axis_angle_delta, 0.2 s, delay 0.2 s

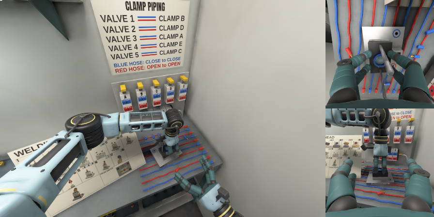R 357 -65 1012, 77 64 7, 64 -77 0, 112, tips 19 -66 131, 19 66 131, -19 66 131, -19 -66 131. L 485 42 932, 4 9 -99, 76 64 9, 32, tips 19 24 131, 19 -24 131, -19 -28 132, -19 24 131. Base. Camera 137 13 1474, 77 12 -62, 16 -99 0

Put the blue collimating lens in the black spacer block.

right position: 0.0 0.0 0.0; thumb: 0.0 0.0 0.0; index: 0.0 0.0 0.0; middle: 0.0 0.0 0.0; ring: 0.0 0.0 0.0
left position: 0.0 0.1 1.4; gripper: 3.2; thumb: 0.0 0.0 -0.1; index: 0.0 0.0 0.0; middle: 0.0 0.6 -0.1; ring: 0.0 0.1 0.0
base: 0.0 0.0 0.0
